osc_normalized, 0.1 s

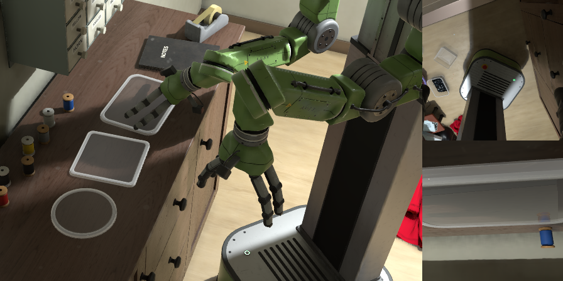R 418 -312 18, 45 -57 -69, 79 61 1, 126, tips 17 -100 128, 18 101 130, -18 99 131, -18 -99 131. L 498 239 232, 0 0 -100, 43 -91 0, 126, tips 18 74 147, 18 -74 147, -18 -74 147, -18 74 147. Camera 1052 946 1170, -41 -62 -67, -87 49 9

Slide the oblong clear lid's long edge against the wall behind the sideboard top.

[0.025, -0.028, 0.006, 0.001, 0.000, -0.042, -1.00, 0.000, 0.000, 0.000, 0.000, 0.000, 0.000, 0.000, 0.000, 0.000, 0.000, 0.000, 0.000, -0.001, 0.002, 0.000, 0.000, 0.000, 0.000, -1.00, 0.000, 0.000, 0.000, 0.000, 0.000, 0.000, 0.000, 0.000, 0.000, 0.000, 0.000, 0.000]
